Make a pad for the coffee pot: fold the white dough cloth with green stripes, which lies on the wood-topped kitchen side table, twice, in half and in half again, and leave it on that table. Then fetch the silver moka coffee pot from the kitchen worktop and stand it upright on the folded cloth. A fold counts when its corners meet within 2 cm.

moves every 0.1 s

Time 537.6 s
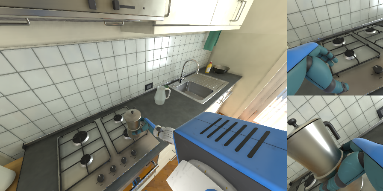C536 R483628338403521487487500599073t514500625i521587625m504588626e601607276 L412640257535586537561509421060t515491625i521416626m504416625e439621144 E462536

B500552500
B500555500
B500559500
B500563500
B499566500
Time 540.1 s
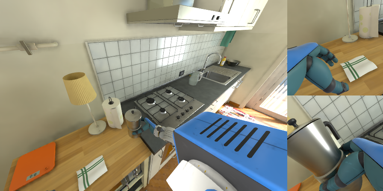C536 R484628339403521487487500599073t514500625i521587625m504588626e603607278 L413640258535586537561509421060t515491625i521416626m504416625e441621146 E462536

Rt504533500 B500531500
B500525500
B500519500
B500514500
B500508500
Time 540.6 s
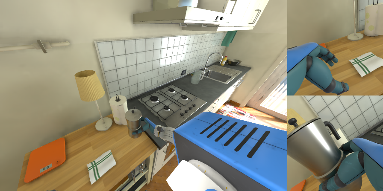C536 R484628339403521487487500599073t515499625i521587625m504588626e603607278 L413640258535586537561509421060t515491625i521416626m504416625e441621146 E462536

hold
hold
R494502494
R482505486500499500500t502533499
R469508477500498500500
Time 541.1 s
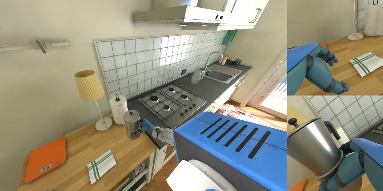C536 R480630336403521487486500599073t515499625i521587625m504588626e599610275 L412640258535586537561509421060t515491625i521416626m504416625e439621145 E462536

R462509473500498500500
R458511470500498500500
R458512470500497500500
R459512470500497500500
R459512470500497500500
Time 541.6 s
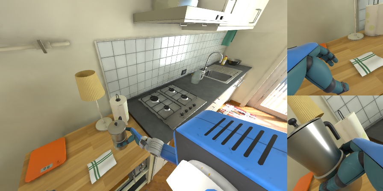C536 R461636323404521483482500598073t515499625i521587625m504588626e585624269 L413640258535586537561509421060t515491625i521416626m504416625e440621145 E462536

R459512470
R459513470500498500500
R461516471500497500500
R463520473501497500500
R471528478500498500500
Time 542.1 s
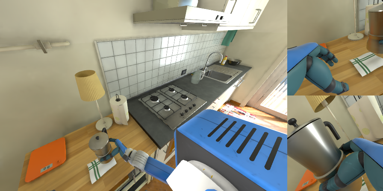C536 R440645309405521479478500598073t515499625i521587625m504588626e566633260 L413640258535586537561509421060t515491625i521416626m504416625e440621146 E462536

R479534484
R489535490
R496530495
R501521498
R502514500
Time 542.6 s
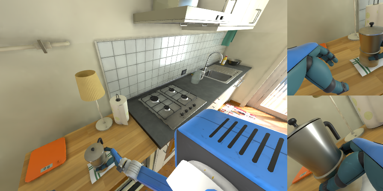C536 R434661304405521478478500597073t515499625i521587626m504588626e558635257 L413640258535586537561509421060t515491625i521416626m504416625e440621146 E462536

R502506500
Rt501533499
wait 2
Rt498533499
hold
R501501500t498521501i501483499m499491499
Rt500505501i500496500m500498500
Rt500499500i500501500m500502500
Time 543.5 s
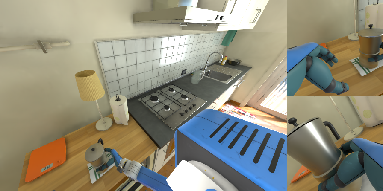C536 R434663305405520478478500597074t517498625i521587626m504588626e557636257 L413640258535586537561509421060t515491625i521416626m504416625e440621146 E462536

Rt500497500i500504500m500504500
Rt499494499i500508500m500509500
Rt498490498i500519498m500519499
Rt499492498m500516499
Rt499496499i500509498m500509499
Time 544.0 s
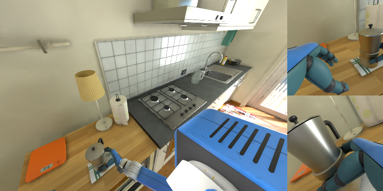C536 R434663305405521478478500597096t516489623i521606624m504605625e558636257 L413640258535586537561509421060t515491625i521416626m504416625e440621146 E462536

Rm500501500
hold
Ri500499500
hold
R504498500
R512496502
R523494505
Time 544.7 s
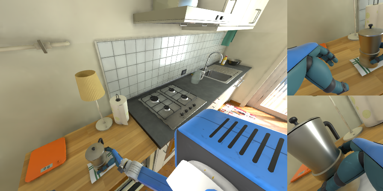C536 R436663305405521478478500597096t515488623i521605624m504606625e559635258 L413640258535586537561509421060t515491625i521416626m504416625e440621146 E462536

R533491508
R540488509
R541482509
R540476508
R534469507
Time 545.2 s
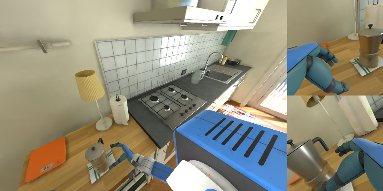C536 R453656309405521478478501597096t515488623i521605624m504606625e576629261 L413640258535586537561509421060t515491625i521416626m504416625e440621146 E462536

R529465506
R523466505
R519471504
R515476503
R512482503
